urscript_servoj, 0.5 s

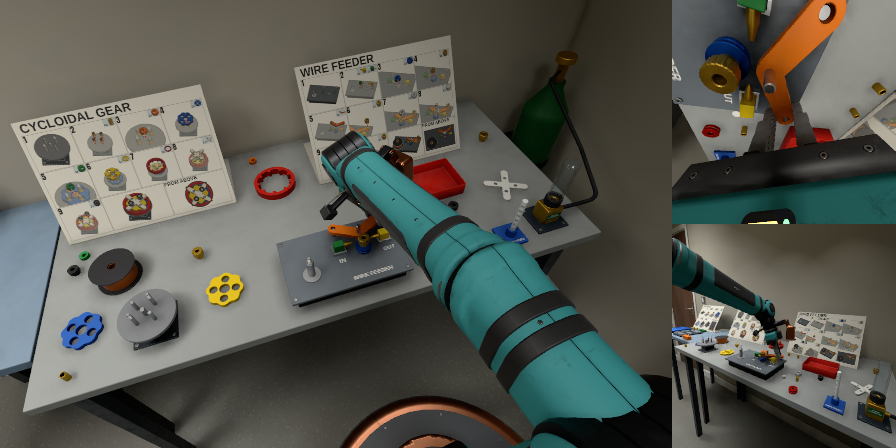R joints -9 -10 119 -19 65 74, 568 11 70, 17 -28 -95, 85 53 0, 23. Camera 16 186 734, 64 -10 -76, -22 -97 -6
servoj([-0.1540, -0.1796, 2.0721, -0.3384, 1.1370, 1.2946])
rq_move(201)

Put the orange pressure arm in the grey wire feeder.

servoj([-0.1543, -0.1705, 2.0957, -0.3441, 1.1071, 1.3095])
rq_move(255)
